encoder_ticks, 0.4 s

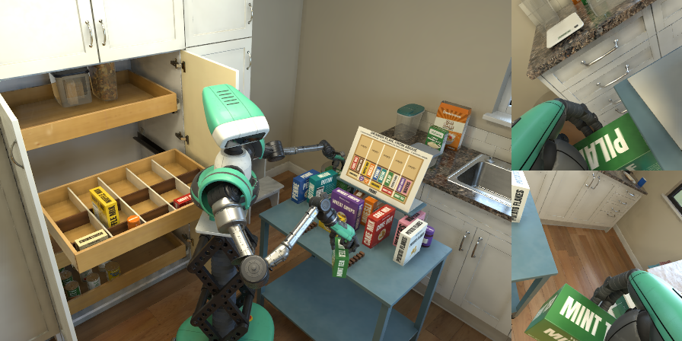R joints 42 51 -32 125 43 -94 46, 462 -202 1123, 0 -1 -100, 100 0 0, 43, tips 15 18 124, 23 76 125, 6 76 125, -10 43 56, -22 42 51. L joints 33 51 -5 44 37 -49 25, 505 694 934, 11 -8 -99, -63 -78 -1, 61, tips 15 -9 124, 24 -85 125, 6 -85 125, -10 -40 66, -22 -39 60. Torso joints 380. Base. Camera 270 -1449 2153, -10 86 -50, 99 14 4
2526,2628,1680,3466,2542,979,2569,43,15,18,124,23,76,125,6,76,125,-10,43,56,-22,42,51,2429,2628,1996,2544,2464,1487,2332,61,15,-9,124,24,-85,125,6,-85,125,-10,-40,66,-22,-39,60,380,0,0,2048

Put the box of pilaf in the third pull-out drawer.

2526,2628,1680,3467,2542,978,2569,28,19,60,109,22,53,119,5,55,118,-11,43,56,-22,42,51,2426,2628,1997,2547,2463,1489,2334,56,15,-10,125,24,-80,125,6,-80,125,-10,-40,66,-21,-39,60,380,0,0,2048
